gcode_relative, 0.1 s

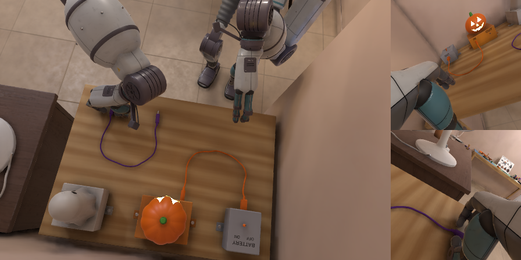R 737 -248 -1, 1 -5 -100, 18 -98 5, 10, tips 24 37 133, 26 81 135, 9 54 93. L 542 101 62, 14 8 -99, -87 -46 -17, 119, tips 21 14 152, 30 -130 154, 6 -130 154. Base. Camera 935 65 793, -31 -5 -95, -41 91 9

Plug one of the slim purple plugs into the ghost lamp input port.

T1 G91 G1 X0.0 Y0.0 Z0.0 A0.0 B0.0 C0.0 S5.3
T1 M100 (thumb) 0.0 1.5 0.0
T1 M100 (index) 0.5 -1.5 0.0
